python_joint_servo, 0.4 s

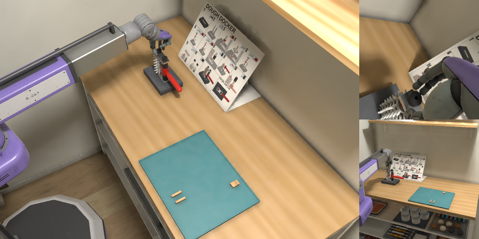R joints 6 93 194 14 -59 -26, 822 -31 163, 0 -2 -100, 96 27 -1, 32, tips 15 24 122, 24 71 123, 6 71 123, -8 31 78, -18 32 70. Torso joints 708. Base. Camera 27 -942 1172, 45 44 -78, 70 -71 0
arm.servo_j([0.107, 1.626, 0.194, 0.241, -1.033, -0.450])
arm.gripper.move(0.032)
arm.move_thumb(0.015, 0.024, 0.122)
arm.move_index(0.024, 0.071, 0.123)
arm.move_middle(0.006, 0.071, 0.123)
arm.move_ring(-0.008, 0.031, 0.078)
arm.move_little(-0.018, 0.032, 0.070)
torso.move(0.708)
base.move(0.000, 0.000, 0.000)

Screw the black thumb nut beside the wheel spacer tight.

arm.servo_j([0.168, 1.623, 0.231, 0.534, -1.239, -1.016])
arm.move_little(-0.018, 0.033, 0.071)
